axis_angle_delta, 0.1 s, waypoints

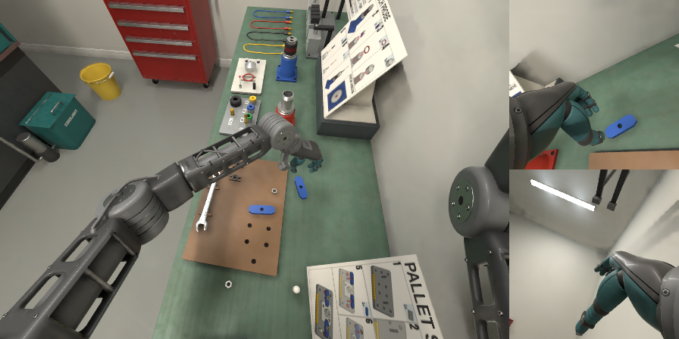R 605 -151 1693, 90 23 -37, 38 -1 92, 96, tips 15 -12 123, 21 106 124, 4 106 125, -13 107 122. L 592 -110 991, 0 0 -100, -30 95 0, 39, tips 15 -20 125, 24 -74 126, 6 -74 125, -10 -40 66. Base. Head 6 60. Camera 226 7 1597, 49 5 -87, 11 -99 0

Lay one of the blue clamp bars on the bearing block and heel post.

right position: -0.1 0.0 -0.1; index: 0.0 0.0 0.0; ring: 0.0 0.0 0.0
left position: -1.1 -0.3 -1.8; rotation: -0.40 -0.84 0.38 0.4; gripper: 4.1; thumb: 0.0 0.1 0.0; index: 0.0 -0.1 0.0; ring: 0.0 0.0 0.0
base: 0.1 0.0 0.0
